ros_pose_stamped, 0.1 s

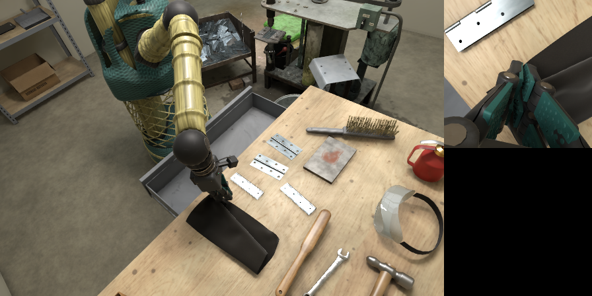R 396 -1064 946, 20 -2 -98, -9 -100 1, 2. Camera 469 -1481 1673, -7 63 -77, 99 -4 -13
pose: {position: {x: 0.3960, y: -1.0643, z: 0.9461}, orientation: {x: 0.994, y: -0.042, z: 0.102, w: 0.008}}
gripper: {position: 0.0023}

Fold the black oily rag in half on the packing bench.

pose: {position: {x: 0.3959, y: -1.0638, z: 0.9443}, orientation: {x: 0.994, y: -0.041, z: 0.091, w: 0.042}}
gripper: {position: 0.0022}
